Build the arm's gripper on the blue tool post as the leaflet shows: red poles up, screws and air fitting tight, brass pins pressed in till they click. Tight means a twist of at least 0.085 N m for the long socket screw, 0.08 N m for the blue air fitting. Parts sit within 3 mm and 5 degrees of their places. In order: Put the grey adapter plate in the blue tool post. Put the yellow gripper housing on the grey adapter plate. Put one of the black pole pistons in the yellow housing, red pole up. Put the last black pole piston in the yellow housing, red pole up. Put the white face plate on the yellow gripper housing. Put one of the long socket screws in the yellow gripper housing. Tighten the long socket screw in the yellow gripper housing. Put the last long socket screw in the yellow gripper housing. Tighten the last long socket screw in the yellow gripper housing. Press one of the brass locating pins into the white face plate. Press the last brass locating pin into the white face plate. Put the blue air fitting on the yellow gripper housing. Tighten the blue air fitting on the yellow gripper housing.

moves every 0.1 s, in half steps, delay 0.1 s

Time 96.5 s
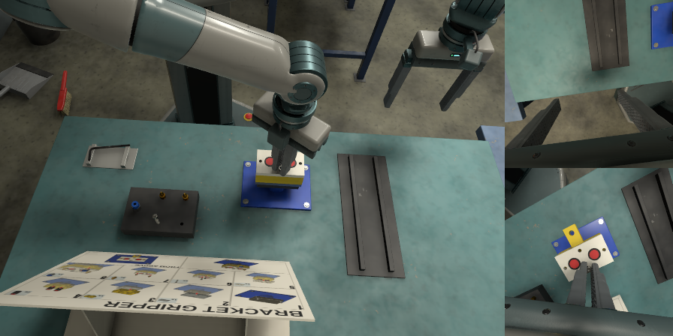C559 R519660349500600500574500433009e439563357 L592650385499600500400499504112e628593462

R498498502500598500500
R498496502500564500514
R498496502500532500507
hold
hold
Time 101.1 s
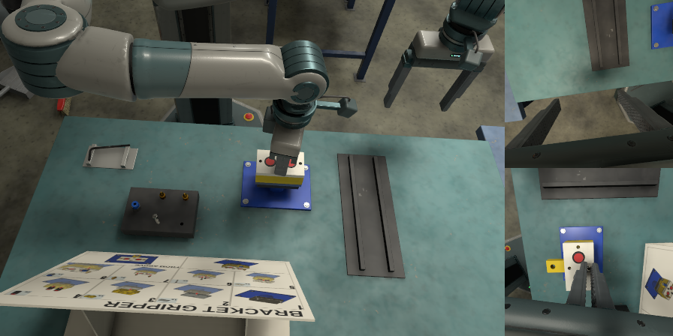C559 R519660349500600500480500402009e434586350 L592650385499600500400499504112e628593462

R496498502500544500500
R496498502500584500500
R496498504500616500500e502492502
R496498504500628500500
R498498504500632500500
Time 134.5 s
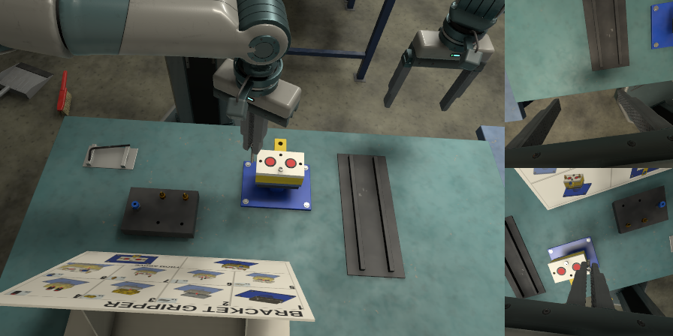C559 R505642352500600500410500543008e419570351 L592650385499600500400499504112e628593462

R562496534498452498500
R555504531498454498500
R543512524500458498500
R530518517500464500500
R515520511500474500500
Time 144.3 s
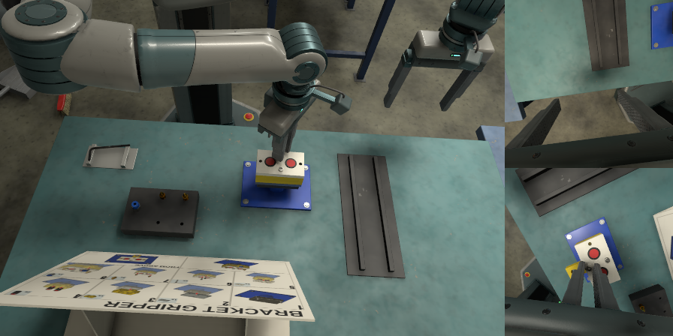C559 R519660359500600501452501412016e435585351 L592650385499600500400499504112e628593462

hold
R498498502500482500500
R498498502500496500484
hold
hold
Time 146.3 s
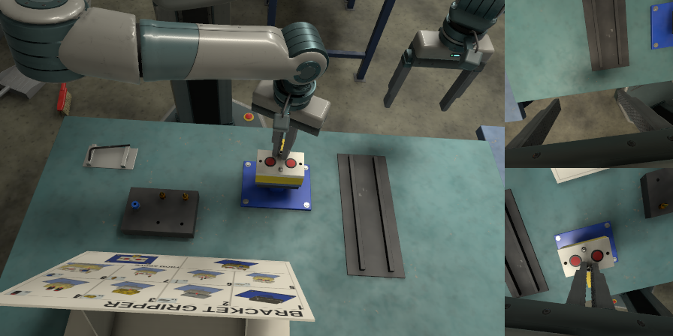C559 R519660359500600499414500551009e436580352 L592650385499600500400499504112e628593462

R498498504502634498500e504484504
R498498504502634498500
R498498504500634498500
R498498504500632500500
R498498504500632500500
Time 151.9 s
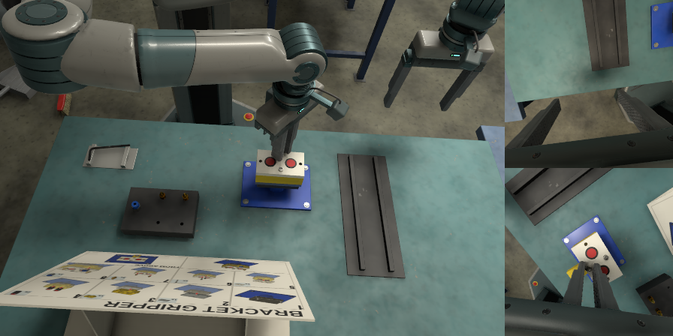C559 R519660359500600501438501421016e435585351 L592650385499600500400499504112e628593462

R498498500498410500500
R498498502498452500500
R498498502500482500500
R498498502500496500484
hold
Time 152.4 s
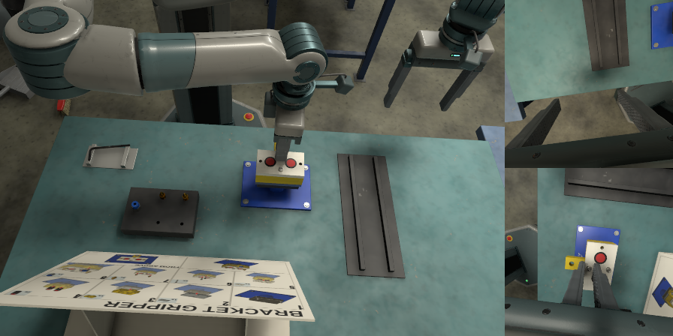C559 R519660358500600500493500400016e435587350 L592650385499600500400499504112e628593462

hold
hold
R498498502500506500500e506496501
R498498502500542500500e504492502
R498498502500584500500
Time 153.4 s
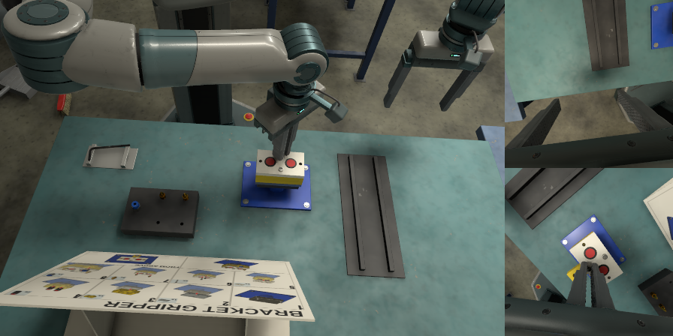C559 R519660359500600500420500440009e435585351 L592650385499600500400499504112e628593462

R498498502500634500500
R498498502500632500500
R498498502500632500500
R498498502500634498500
R498498502500634498500e504484504
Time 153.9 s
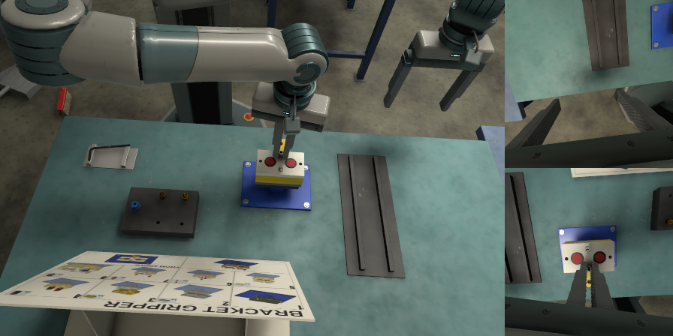C559 R519660359500600500406500533009e435582351 L592650385499600500400499504112e628593462

R498498502500634498500
R498498504500632500500
R498498504500632500500
R498498504500634500500
R498498504500634500500
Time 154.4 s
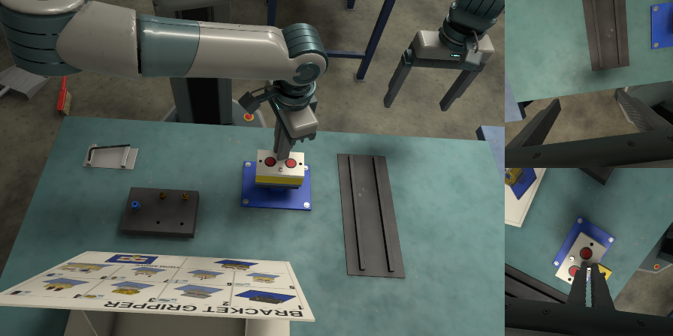C559 R519660359500600500474500597009e436578352 L592650385499600500400499504112e628593462

R498498504500634500500e507480505
R498498504500632500500
R498498502498632500500
R498498502498634500500
R498498502500634500500
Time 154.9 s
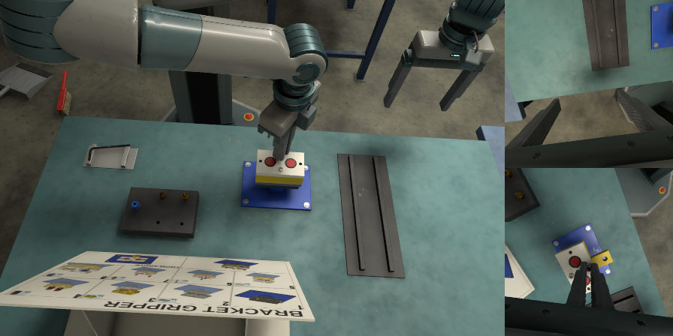C559 R520660359500600500566500575009e437574353 L592650385499600500400499504112e628593462

R498498502500634498500e509474509
R498498502500632498500
R498498504500632500500
R498498504500632500500
R498498502500634500500
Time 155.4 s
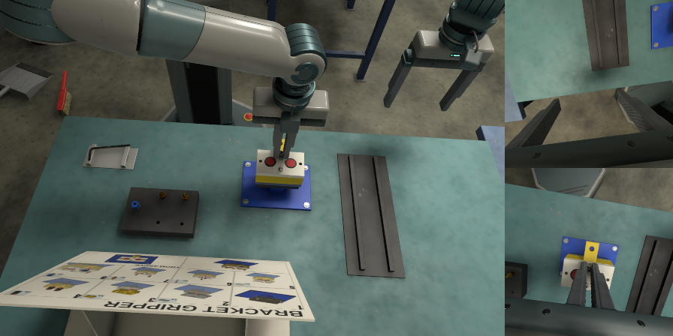C559 R520660358500600500599500488009e438568355 L592650385499600500400499504112e628593462

R498498502500634500500
R498498502500634500500
R498498502500628500500
R498498502500598500500
R498496502500564500514
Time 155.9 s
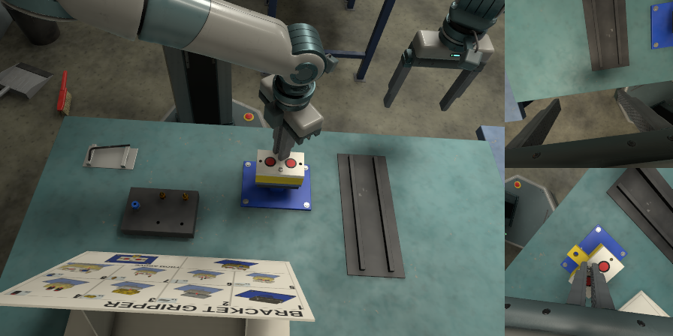C559 R519660358500600500547500412009e440561358 L592650385499600500400499504112e628593462

R498496502500532500508
hold
hold
hold
hold
hold
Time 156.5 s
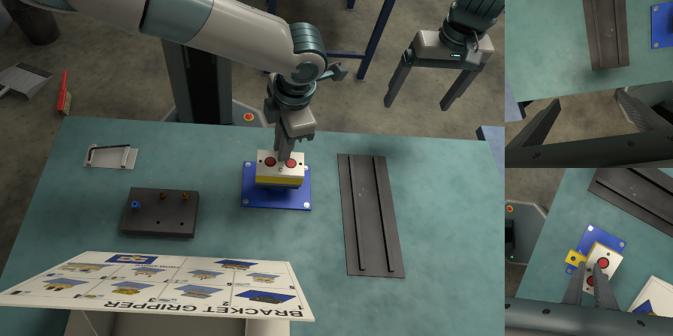C559 R519660358500600500528500404017e441559359 L592650385499600500400499504112e628593462

R496498502500456500500
R496498502500412500500
R496500502500380500500e492534485
R498500500500370500500
R498500500500366500500
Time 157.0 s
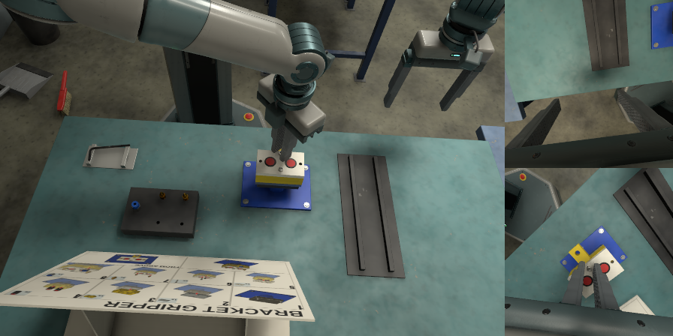C559 R519660358499600500570501428017e440562357 L592650385499600500400499504112e628593462

R498498502500364500500
R498498502500364498500
R498498502500364500500
R498498502500366500500e495526492
R498498502500366500500
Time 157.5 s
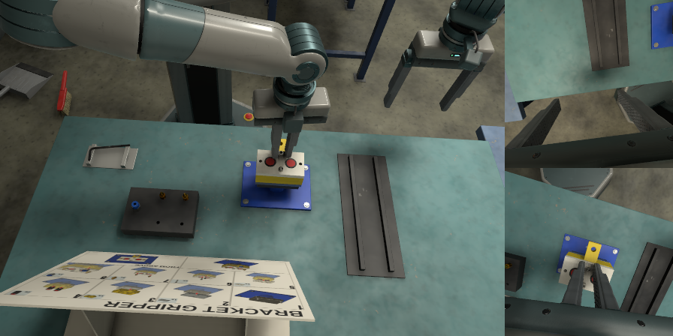C559 R520660359499600500598501519017e438569354 L592650385499600500400499504112e628593462

R498498500500366500500
R498498502500364500500
R498498502500364500500
R496500502500364500500
R496498500500364500500
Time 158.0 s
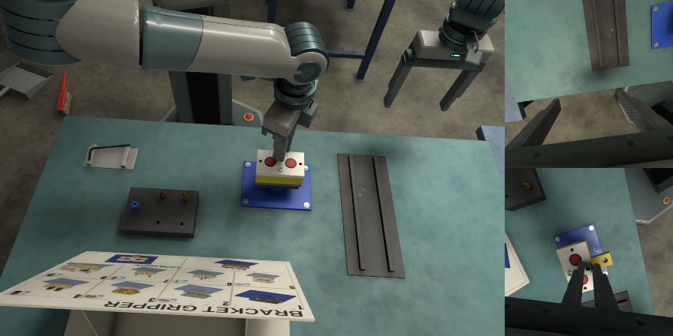C559 R520660359500600499538501592017e437574353 L592650385499600500400499504112e628593462

R496500500500366500500e495524494
R498500500502366500500
R498500502502366500500
R498498502500364500500
R496498502500364500500e502514498
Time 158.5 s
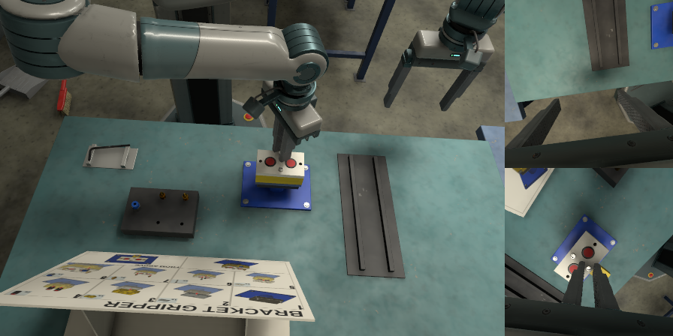C559 R519660359500600500444500583017e436579352 L592650385499600500400499504112e628593462

R496498502500364500500
R496498502500366500500
R498498502500366500500
R498498500500364500500
R498498500500364500500
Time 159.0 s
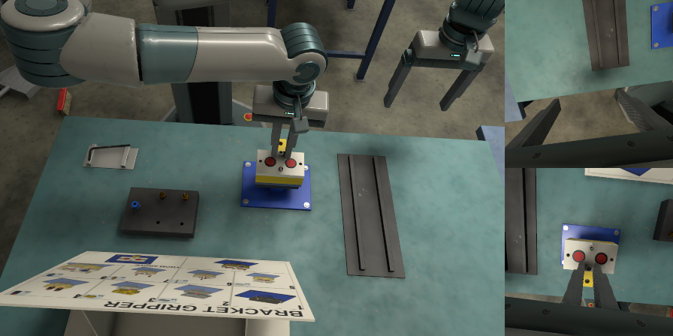C559 R519660359500600500400500499017e435582351 L592650385499600500400499504112e628593462

R498498502500364500500
R498498502500366500500e504512500
R498498502500366500500
R496498500500364500500
R496498502500372500500
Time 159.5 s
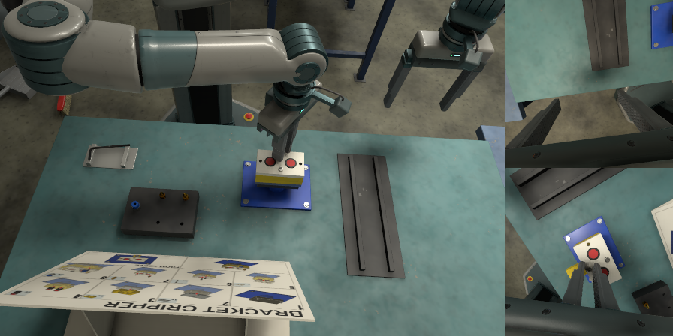C559 R519660359500600500446500416017e435585351 L592650385499600500400499504112e628593462

R496498502500408500500
R498498502
hold
R498498502500496500484
hold
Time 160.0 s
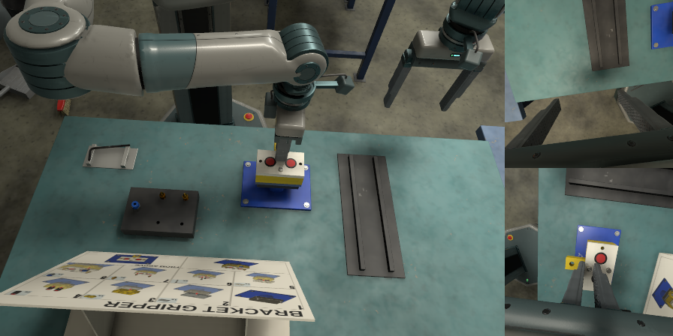C559 R519660358500600500494500400017e435587350 L592650385499600500400499504112e628593462

hold
hold
R496498504500508500500
R496498502500544500500
R498498502500584500500e504492502
R498498504500616500500
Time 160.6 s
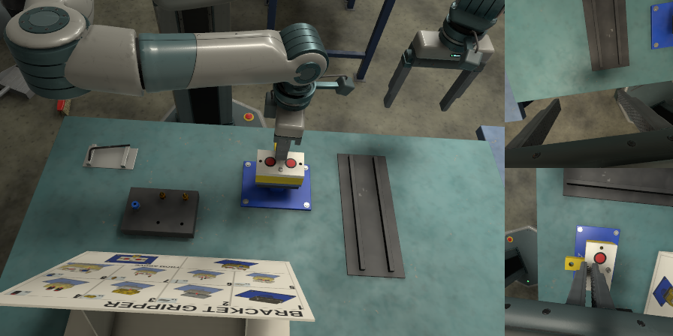C559 R519660358500600500487500401009e435587350 L592650385499600500400499504112e628593462

R498498504500628500500
R498498504500632500500
R498498504500634500500
R498498504500634500500e502490502
R498498504500634498500
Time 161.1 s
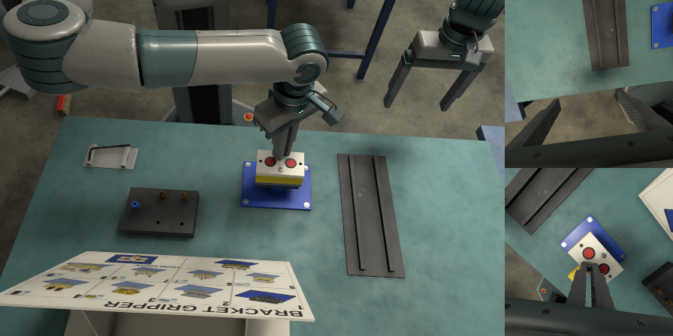C559 R519660359500600500414500448009e435585351 L592650385499600500400499504112e628593462

R498498504500632498500
R498498504500632498500e506486503
R498498504500634500500
R498498504500634500500
R498498504500634498500
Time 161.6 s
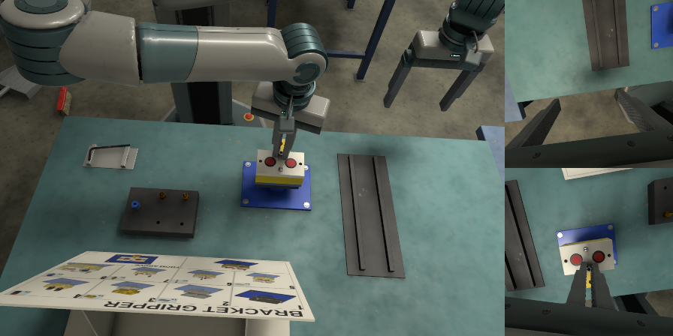C559 R519660359500600500409500542009e435581351 L592650385499600500400499504112e628593462

R498498504500634498500
R498498504500634498500e504484504
R498498504500634498500
R498498504500634498500
R498498504500634498500
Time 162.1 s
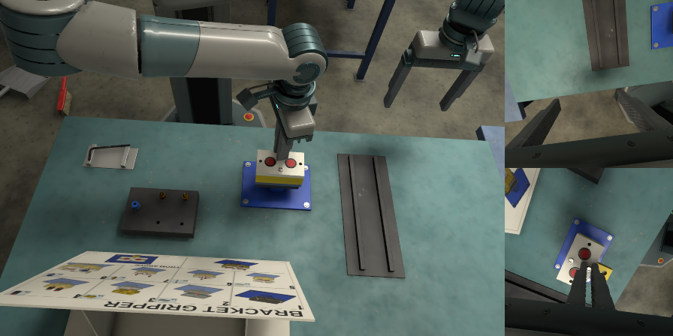C559 R519660359500600500484500599009e436577352 L592650385499600500400499504112e628593462

R498498502500632500500e509484505
R498498502500632500500
R498498502500634500500
R498498502500634498500e509478507
R498498502500634498500
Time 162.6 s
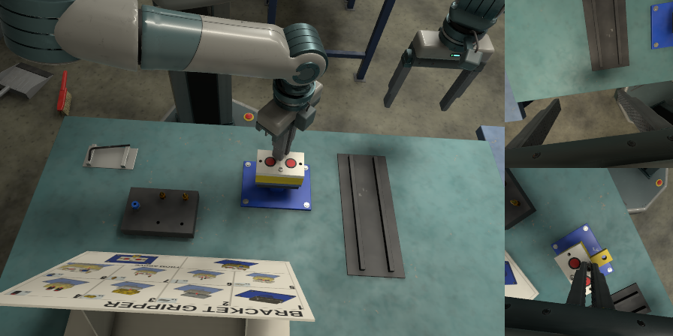C559 R520660359499600500573501569009e437573353 L592650385499600500400499504112e628593462

R498498502500632500500
R498498502500632500500
R498498502500632500500
R498498502500634500500e515470513
R498498502500634500500
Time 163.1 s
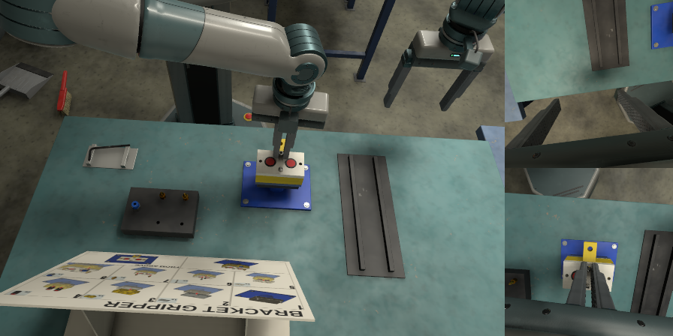C559 R520660358500600500598500479009e438568355 L592650385499600500400499504112e628593462

R498498502500634500500
R498498502500628500500
R498498502500600500500
R498498502500564500515
R498498502500532500507
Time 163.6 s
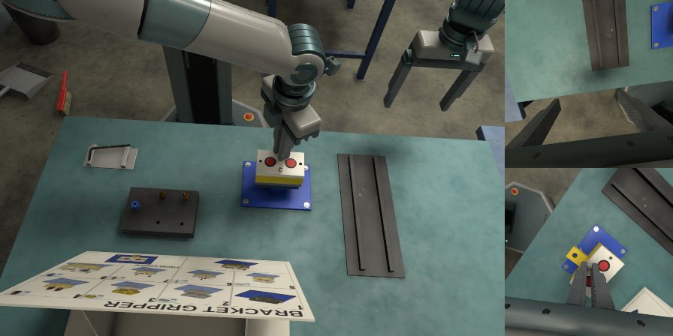C559 R519661358500600500542500409009e440561358 L592650385499600500400499504112e628593462

hold
R496498500
hold
hold
hold
R496498502500456500500
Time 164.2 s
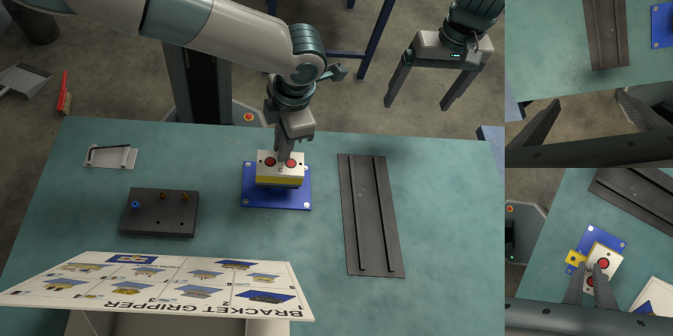C559 R519661358500600500528500404016e441560358 L592650385499600500400499504112e628593462

R496498502500412500500
R496498502500378500500
R498498500500368500500
R498498500500366500500
R498500502500366500500
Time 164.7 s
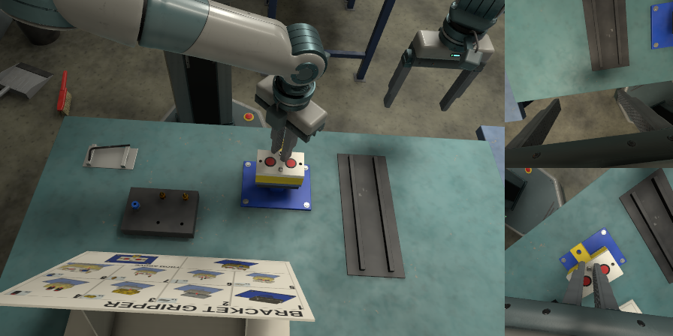C559 R519660358500600500577500436016e439565356 L592650385499600500400499504112e628593462

R498498502500366500500
R498498500500364498500e495530490
R496498500500364498500
R498498502500364498500
R498498502500366500500
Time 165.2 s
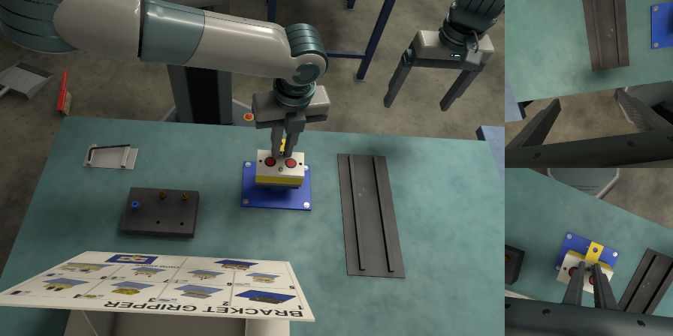C559 R520660359500600500596500529016e437571354 L592650385499600500400499504112e628593462

R498498502500366500500
R496500500500366500500
R498498502500364500500e500522496
R496500502500364500500
R498498500500364500500
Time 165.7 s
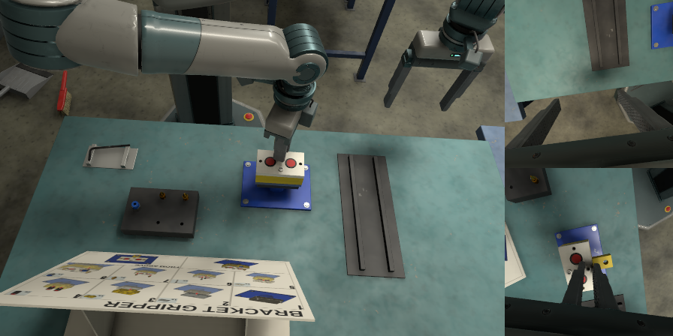C559 R520661359500600500529500596016e436576352 L592650385499600500400499504112e628593462

R496498500500364500500
R496498500500366500500
R496498502500366500500e498518496
R498498502500366500500
R498498502500364500500
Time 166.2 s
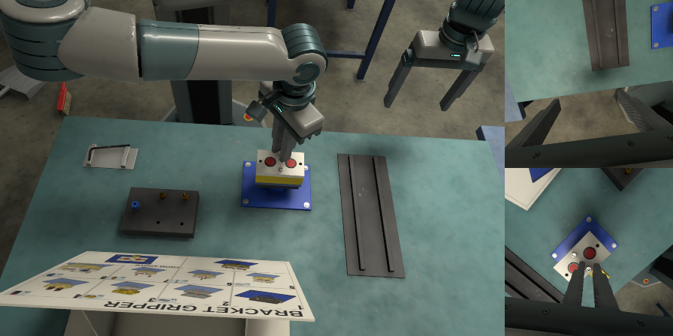C559 R519661359500600500436500577016e435580351 L592650385499600500400499504112e628593462

R498500502500364500500
R498500500500364500500
R498498502500364500500e504512500
R498498502500364500500
R496498502500364500500
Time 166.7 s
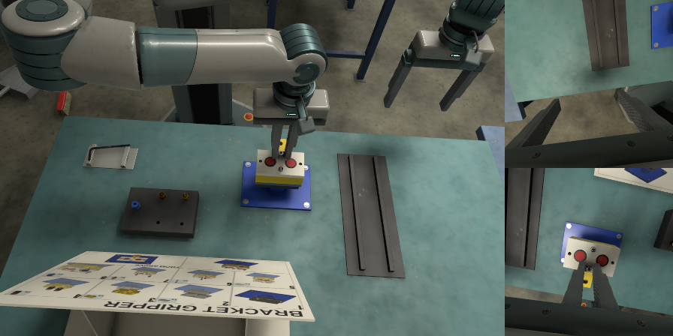C559 R519661359500600500401500488016e435584351 L592650385499600500400499504112e628593462

R496498502500366500500
R496498500500366500500
R498498500500366500500
R498498500500372500500
R498498502500408500500
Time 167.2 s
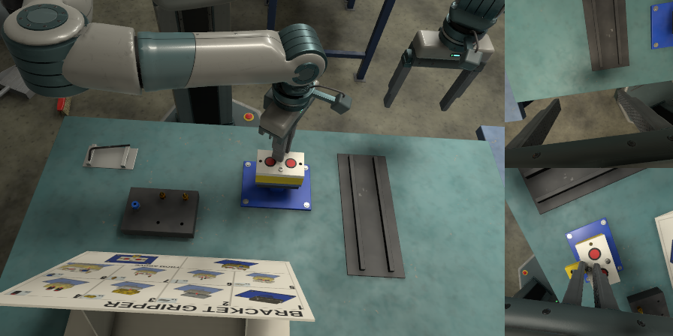C559 R519661358500600500455500410016e434587350 L592650385499600500400499504112e628593462

R498498502500450500500
hold
R498498502498496500484
hold
hold
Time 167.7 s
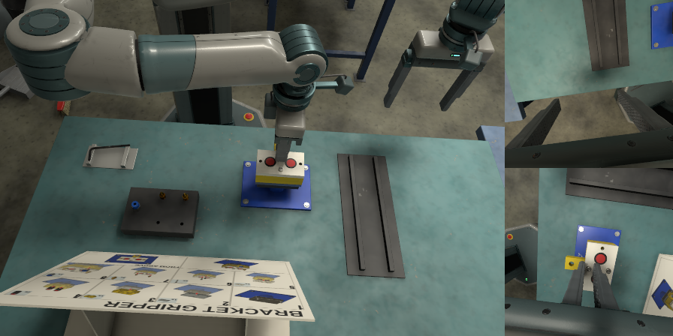C559 R519661358500600500495500400011e435588350 L592650385499600500400499504112e628593462

R496498502500500500500
R496498502500508500500e500496500
R496498502500544500500e504490502
R496498502500584500500
R496498502500616500500
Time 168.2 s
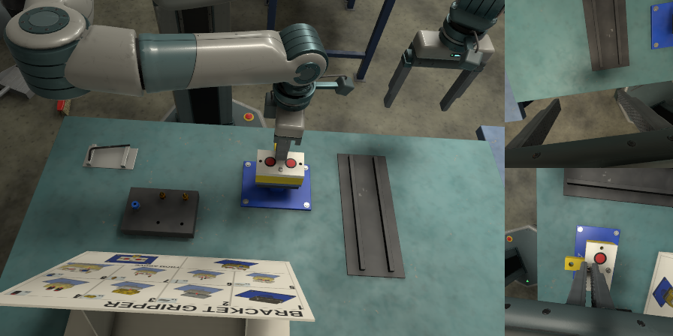C559 R519661358500600500488500401009e435587350 L592650385499600500400499504112e628593462

R496498502500628500500
R496498502500632500500
R496498504500632500500
R498498504500634500500
R498498504500634500500e506486503
